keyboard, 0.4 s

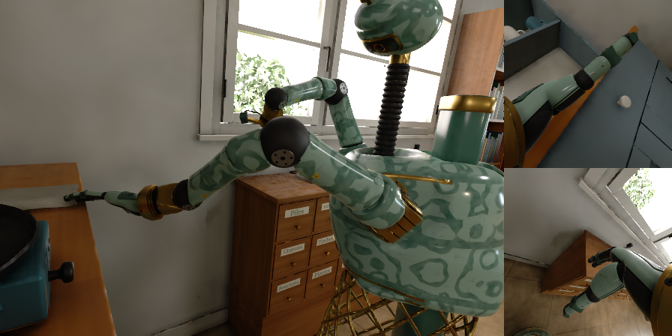R 39 163 823, -1 100 0, -6 0 100, 81, tips 13 -10 103, 18 89 104, 3 90 105. L -278 261 528, -56 83 6, 82 56 -10, 81, tips 104 -16 34, 21 -113 90, 3 -123 91. Camera 1088, 2 22 97, 100 -7 0

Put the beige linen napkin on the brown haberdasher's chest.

R> a55 w9 i2 q11 j9 L> a8 r28 l1
